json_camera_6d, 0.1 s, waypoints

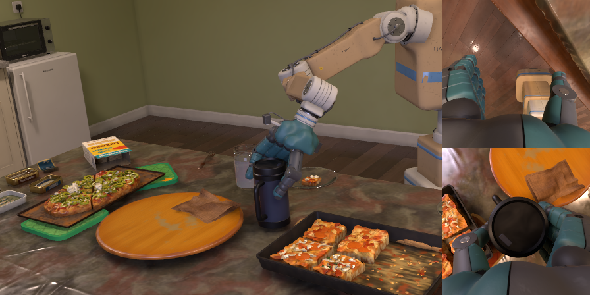R 135 95 1619, -46 89 10, -32 -26 91, 79, tips 0 -52 180, 43 53 184, 14 53 184, -14 53 184, -43 53 183. L 1134 48 1548, 9 94 33, -99 13 -10, 156, tips 0 97 180, 43 -93 183, 14 -93 183, -14 -93 183, -43 -93 183. Camera 728, -9 -95 -31
{"right": {"position": [0.135, 0.095, 1.619], "rotation": [-0.832, -0.384, -0.401, -0.318, -0.264, 0.911], "gripper": 0.079, "thumb": [0.000, -0.052, 0.180], "index": [0.043, 0.053, 0.184], "middle": [0.014, 0.053, 0.184], "ring": [-0.014, 0.053, 0.184], "little": [-0.043, 0.053, 0.183]}, "left": {"position": [1.134, 0.048, 1.548], "rotation": [0.133, 0.317, -0.939, -0.987, 0.132, -0.096], "gripper": 0.156, "thumb": [0.000, 0.097, 0.180], "index": [0.043, -0.093, 0.183], "middle": [0.014, -0.093, 0.183], "ring": [-0.014, -0.093, 0.183], "little": [-0.043, -0.093, 0.183]}}

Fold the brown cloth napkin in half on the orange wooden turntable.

{"right": {"position": [0.136, 0.098, 1.620], "rotation": [-0.836, -0.385, -0.392, -0.307, -0.263, 0.915], "gripper": 0.064, "thumb": [0.000, -0.027, 0.176], "index": [0.043, 0.041, 0.183], "middle": [0.014, 0.042, 0.183], "ring": [-0.014, 0.041, 0.183], "little": [-0.043, 0.042, 0.183]}, "left": {"position": [1.135, 0.048, 1.549], "rotation": [0.134, 0.317, -0.939, -0.987, 0.133, -0.096], "gripper": 0.156, "thumb": [0.000, 0.097, 0.180], "index": [0.043, -0.093, 0.183], "middle": [0.014, -0.093, 0.183], "ring": [-0.014, -0.093, 0.183], "little": [-0.043, -0.093, 0.183]}}
